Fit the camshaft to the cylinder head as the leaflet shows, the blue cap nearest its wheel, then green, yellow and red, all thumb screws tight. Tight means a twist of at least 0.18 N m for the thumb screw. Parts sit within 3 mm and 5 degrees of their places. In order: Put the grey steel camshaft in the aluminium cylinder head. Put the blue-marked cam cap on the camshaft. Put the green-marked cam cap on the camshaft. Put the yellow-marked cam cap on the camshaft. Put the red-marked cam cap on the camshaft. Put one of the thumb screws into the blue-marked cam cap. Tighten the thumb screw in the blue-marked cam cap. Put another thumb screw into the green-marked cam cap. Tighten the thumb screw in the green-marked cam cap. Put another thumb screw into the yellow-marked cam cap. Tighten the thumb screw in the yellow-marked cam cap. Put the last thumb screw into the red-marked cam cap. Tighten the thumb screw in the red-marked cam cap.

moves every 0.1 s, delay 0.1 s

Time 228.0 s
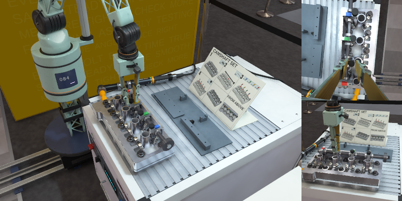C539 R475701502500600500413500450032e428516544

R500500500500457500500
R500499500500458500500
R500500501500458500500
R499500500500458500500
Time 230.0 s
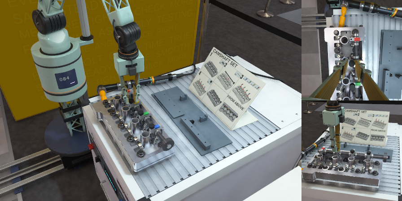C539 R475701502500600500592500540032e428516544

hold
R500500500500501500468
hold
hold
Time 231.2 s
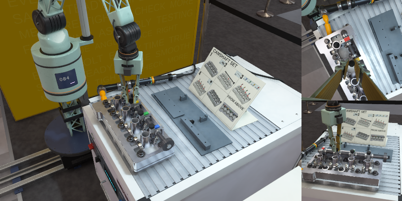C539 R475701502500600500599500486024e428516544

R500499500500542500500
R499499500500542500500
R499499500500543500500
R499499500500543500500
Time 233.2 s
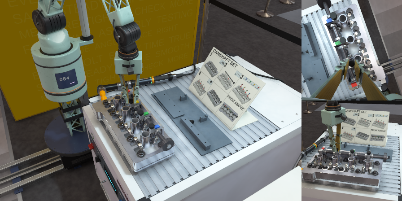C539 R475701502500600499400500506024e428516545

R499502500501543500500
R499502500500543500500
R500503501500542500500
R500503501500542500500
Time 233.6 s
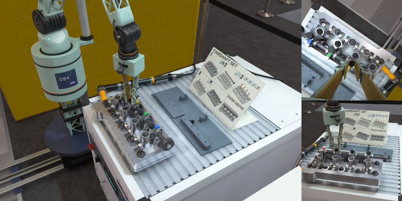C539 R475701502500600499422500562024e428516544

R500503501500542499500
R500503500500542499500
R500503500500542499500
R500503500500543500500
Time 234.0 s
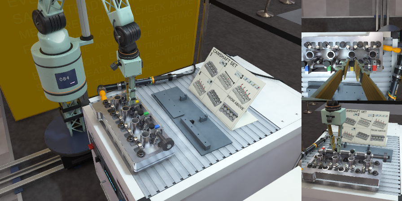C539 R475701502500600500471500596024e428516544

R500503500500543500500
R500503500500542500500
R500503500500542499500
R500503500500533500500
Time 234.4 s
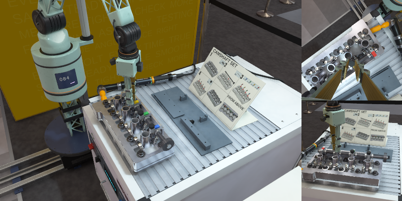C539 R475701502500600500524500597024e429516544

R500503500500517500500
hold
hold
R500503500500500500510
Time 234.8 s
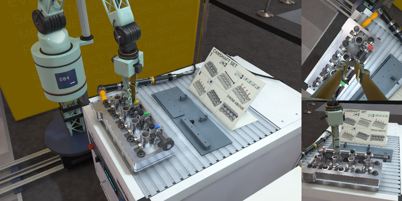C539 R475701502500600500552500585024e429516544

R500503500500500500508
hold
hold
R500499500500496500500
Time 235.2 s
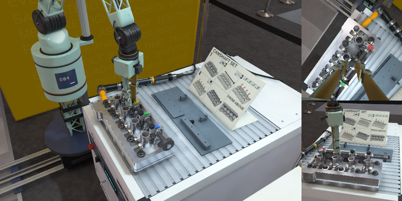C539 R475702502500600500552500585032e429517544

R500500500500483500500
R500500500500468500500
R500500500500459500500
R500499500500457500500
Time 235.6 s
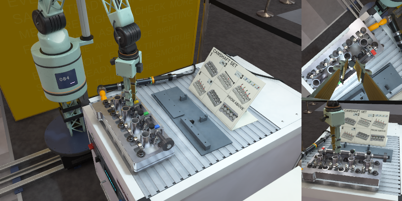C539 R475702502500600500525500597032e429517544

R500499500500457500500
R500500500500458500500
R500500500500458500500
R500500500500458500500
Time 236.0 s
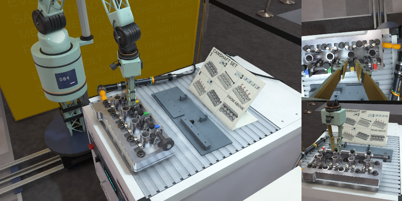C539 R475702502500600500464500593032e429517544

R500499500500458500500
R500500500500458500500
R500500500500458500500
R500500500500458500500
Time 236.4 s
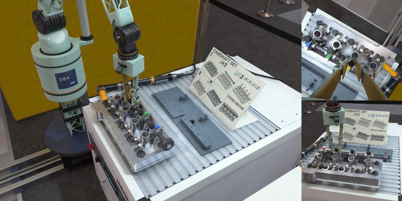C539 R475701502500600500417500556032e428516544

R500500500500458501500
R500499500500458501500
R500499500500458500500
R500500500500458500500
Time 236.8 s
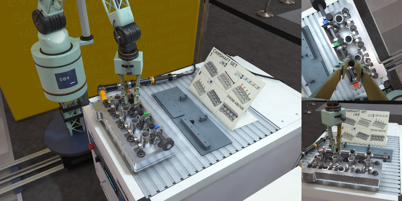C539 R475701502500600500400500499032e429516544

R500500500500458500500
R501500500500458500500
R500499500500458500500
R500500500500458500500
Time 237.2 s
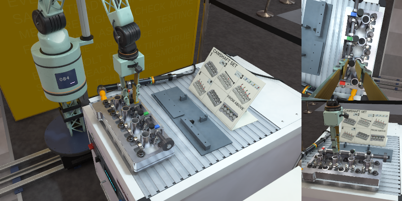C539 R475701502500600500419500442032e428516544

R500500500500458501500
R500500500500458501500
R500500500500458500500
R499500500500458500500
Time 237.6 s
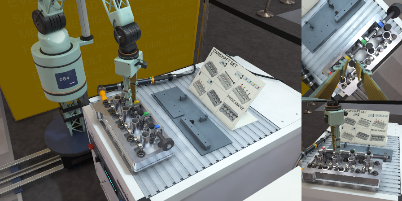C539 R475701502500600500466500406032e429516544

R499499500500458500500
R500499500500458500500
R500500500500458500500
R500500500500458500500
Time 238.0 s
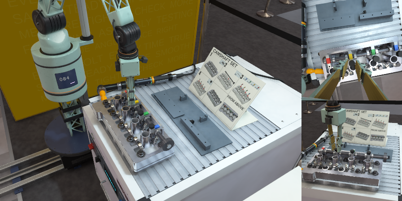C539 R475701502500600500518500402032e428516544

R500500500500458500500
R500499500500458500500
R500500500500458500500
R500500500500458500500
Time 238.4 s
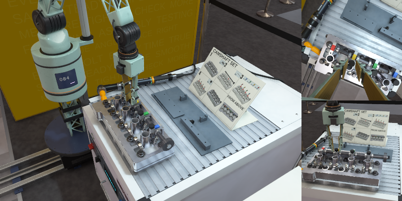C539 R475701502500600500571500430032e428516544

R500500500500458500500
R500500500500458500500
R500499500500467500500
R500500500500483500500
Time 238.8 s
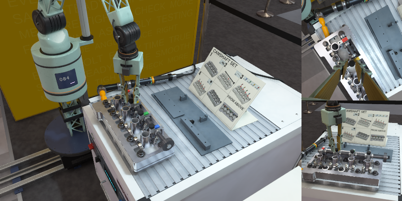C539 R475701502500600500599500483032e428516544

hold
hold
R500500500500501500468
hold
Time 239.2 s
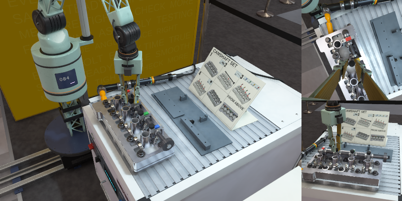C539 R475701502500600500600500498032e428516544

hold
hold
hold
hold
R500500500500509500500
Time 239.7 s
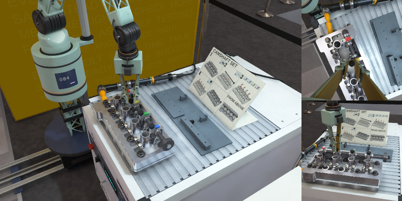C539 R475701502500600500600500498024e428516544

R500500500500525500500
R500500500500538500500
R500500500500542500500
R499500500500542500500
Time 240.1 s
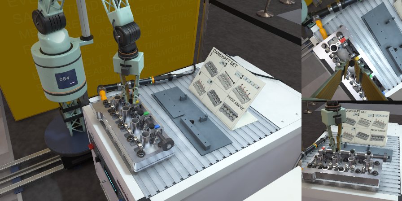C539 R475701502500600500595500468024e428516544

R499500500500542500500
R499500500500542500500
R499500500500542500500
R499500500500542500500
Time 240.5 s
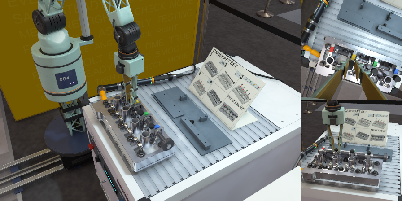C539 R475701502500600500559500420024e428516544

R499500500500542500500
R499500500500542500500
R499500500500542500500
R499500500500543500500
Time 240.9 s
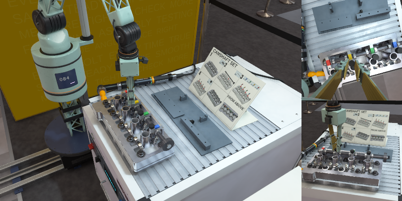C539 R475701502500600500511500401024e428516544

R500500500500543500500
R500500500500543500500
R501500500500543500500
R500500500500544500500
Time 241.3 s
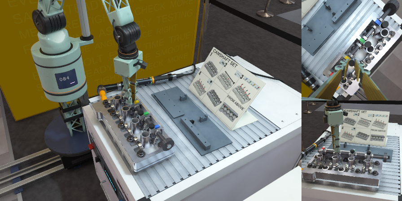C539 R475701502500600500446500416025e428516544

R500500500500544500500
R500500500500543500500
R500501499500543500500
R500501500500543500500
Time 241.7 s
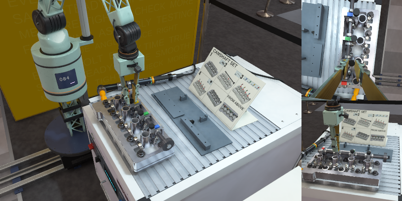C539 R475701502500600500408500462025e428516545

R500502500500544500500
R500502500500544500500
R499502500500543499500
R499502500500543499500
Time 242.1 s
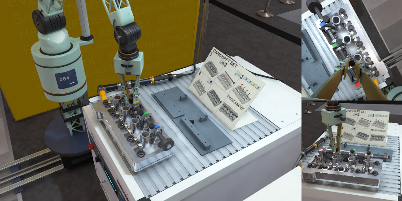C539 R475701502499600500402499521025e429516544

R500502500500543500500
R500502501500543501500
R500503501500544501500
R500502501499543499500
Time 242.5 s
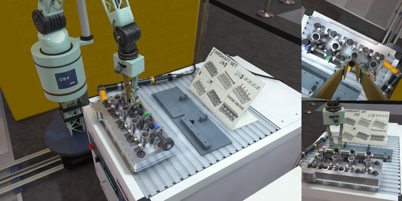C539 R475701502499600500432499573025e429517544

R499502500500543499500
R499502500500543500500
R500502500501544500500
R501501501501544500500
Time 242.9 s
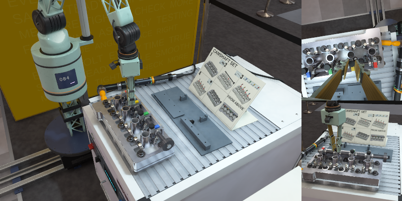C539 R475701502500600499485501599025e428516544

R500501500500543500500
R499501500499540500500
R500501500499526500500
R500500500500511500500
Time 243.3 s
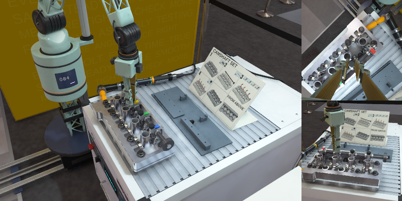C539 R475702502500600499543500590025e429517544

R500500500
hold
R500500500500501500512
hold
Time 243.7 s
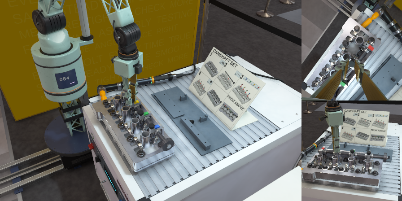C539 R475702502500600500551500586024e429517544

hold
hold
hold
hold
R500490500499500499500
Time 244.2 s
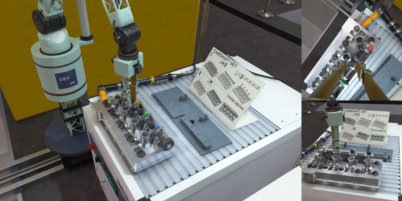C539 R475702502500600500552500586036e429517544

R503480501498499498500
R518479502498494497500
R535489502498489497490
R545500501499485498500
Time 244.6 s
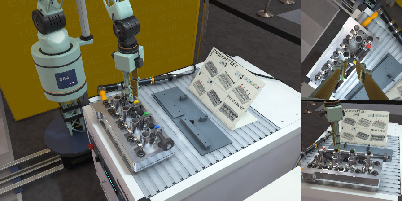C539 R479695502503600497547501588036e426513548

R544503503500482498500
R544507502501481498500
R544509502501481498500
R544509502500481497500
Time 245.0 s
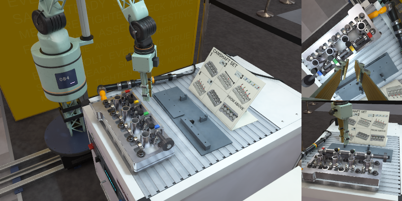C539 R497697503505600498524500597026e435518549

R544509502500481496500
R544509503500481496500
R545509502500481496500
R545509502500481496500
